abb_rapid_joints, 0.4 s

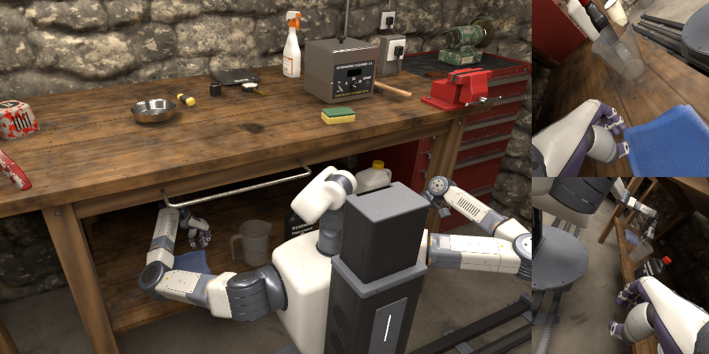R joints 81 137 -71 136 136 -76 -63, 198 -394 620, 0 -2 -100, 50 87 -1, 30, tips 15 24 125, 21 70 126, 4 69 125, -13 70 121, -28 72 109. L joints 64 34 -50 69 87 -90 -61, 618 219 490, -1 14 -99, -4 99 14, 17, tips 15 -31 124, 21 -63 125, 4 -63 125, -13 -63 121, -27 -65 109. Torso joints 244. Base. Camera -574 456 1477, 79 -35 -50, -41 -91 -2
T_ROB_R: MoveAbsJ [80.6,136.7,-70.5,135.5,135.6,-75.8,-63.0], vmax, fine, tool0;
T_ROB_R: g_MoveTo 30.2;
T_ROB_R: Set_thumb [15.0,24.3,124.5];
T_ROB_R: Set_index [20.8,69.7,125.8];
T_ROB_R: Set_middle [4.2,69.3,125.5];
T_ROB_R: Set_ring [-12.6,69.5,121.3];
T_ROB_R: Set_little [-28.0,71.9,109.3];
T_ROB_L: MoveAbsJ [64.4,34.4,-50.0,69.1,86.7,-90.3,-61.0], vmax, fine, tool0;
T_ROB_L: g_MoveTo 17.3;
T_ROB_L: Set_thumb [15.1,-30.5,124.4];
T_ROB_L: Set_index [21.0,-63.0,124.9];
T_ROB_L: Set_middle [4.0,-62.7,124.9];
T_ROB_L: Set_ring [-12.7,-63.2,121.4];
T_ROB_L: Set_little [-27.4,-65.1,109.1];
Set_torso [244.0];
Set_base [0.0,0.0,0.0];

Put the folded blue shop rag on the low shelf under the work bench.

T_ROB_R: g_MoveTo 30.1;
T_ROB_R: Set_thumb [14.9,23.9,124.5];
T_ROB_R: Set_index [20.8,70.4,125.7];
T_ROB_R: Set_little [-27.9,71.8,109.3];
T_ROB_L: MoveAbsJ [64.7,32.1,-48.6,62.9,90.4,-92.4,-75.0], vmax, fine, tool0;
T_ROB_L: g_MoveTo 40.8;
T_ROB_L: Set_thumb [15.1,-18.5,124.4];
T_ROB_L: Set_index [21.1,-75.0,124.9];
T_ROB_L: Set_middle [4.0,-74.7,124.9];
T_ROB_L: Set_ring [-12.7,-75.3,121.5];
T_ROB_L: Set_little [-27.4,-77.1,109.1];
Set_base [0.0,0.1,0.0];
